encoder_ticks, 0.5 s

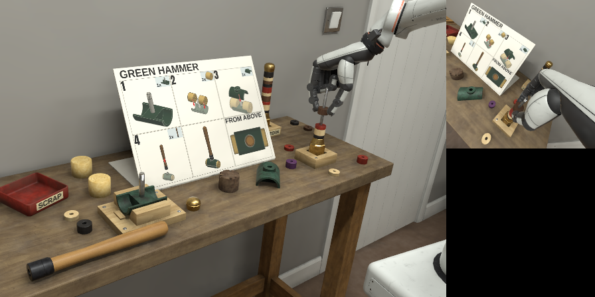R joints 13 2 107 21 63 -70, 586 17 164, -10 18 -98, 90 43 -2, 11, tips 21 44 176, 22 88 178, 9 64 89, -14 61 80, -31 59 72. Torso joints 430. Base. Camera -366 848 561, 80 -44 -41, -45 -89 7
2201,2069,3265,2289,2761,1251,11,21,44,176,22,88,178,9,64,89,-14,61,80,-31,59,72,430,0,0,2048

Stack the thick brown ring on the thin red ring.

2201,2079,3294,2320,2722,1231,0,22,52,174,23,79,175,9,64,89,-14,62,79,-30,59,72,430,0,0,2048
